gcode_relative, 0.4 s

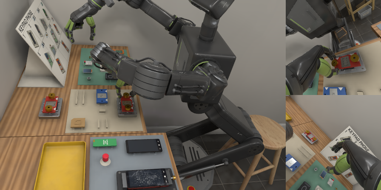R 531 -1 221, 0 0 -100, 94 35 0, 62, tips 15 8 124, 24 85 125, 7 85 125, -10 41 66, -21 39 60. L 336 124 44, 0 0 -100, 92 38 0, 37, tips 15 -21 124, 23 -73 126, 7 -73 126, -10 -40 66, -21 -39 59. Camera 374 932 656, -11 -79 -60, -99 4 12

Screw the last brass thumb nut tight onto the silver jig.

T1 G91 G1 X-0.1 Y0.5 Z0.1 A0.0 B0.0 C0.0 S62.7
T2 G91 G1 X0.8 Y1.0 Z0.2 A0.5 B-0.3 C35.7 S37.3
